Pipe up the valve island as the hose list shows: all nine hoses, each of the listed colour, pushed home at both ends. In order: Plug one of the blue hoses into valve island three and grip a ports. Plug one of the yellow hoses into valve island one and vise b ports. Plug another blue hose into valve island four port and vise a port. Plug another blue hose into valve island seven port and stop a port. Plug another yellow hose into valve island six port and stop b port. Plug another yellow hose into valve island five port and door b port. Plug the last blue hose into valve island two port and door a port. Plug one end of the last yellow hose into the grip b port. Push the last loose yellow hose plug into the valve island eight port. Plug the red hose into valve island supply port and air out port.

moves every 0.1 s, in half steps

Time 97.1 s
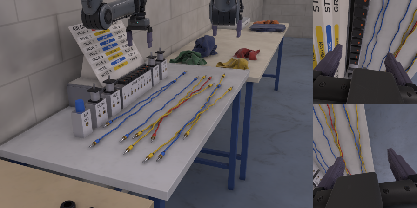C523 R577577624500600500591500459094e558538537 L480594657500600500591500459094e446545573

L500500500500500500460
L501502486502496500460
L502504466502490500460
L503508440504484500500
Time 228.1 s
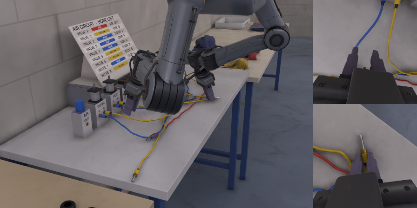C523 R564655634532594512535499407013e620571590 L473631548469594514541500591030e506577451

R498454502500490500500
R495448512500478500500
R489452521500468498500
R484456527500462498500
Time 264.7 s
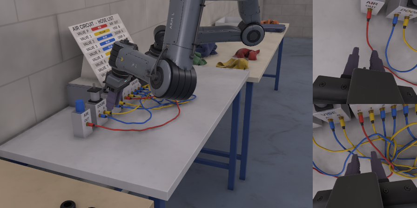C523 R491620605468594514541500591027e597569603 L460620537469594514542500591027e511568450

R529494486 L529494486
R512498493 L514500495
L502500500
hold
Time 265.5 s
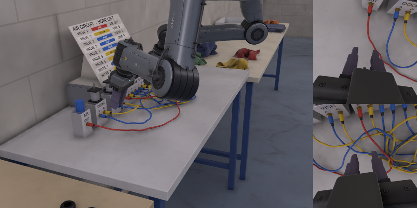C523 R493620604469594514541500591030e601568605 L462620536469594514542500591030e512567447

hold
hold
hold
hold
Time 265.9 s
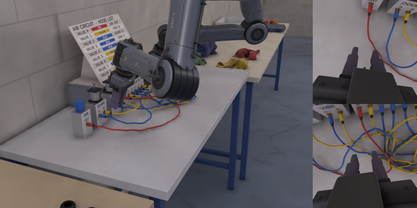C523 R493620604469594514541500591030e601568604 L462620536469594514542500591030e512567447

done
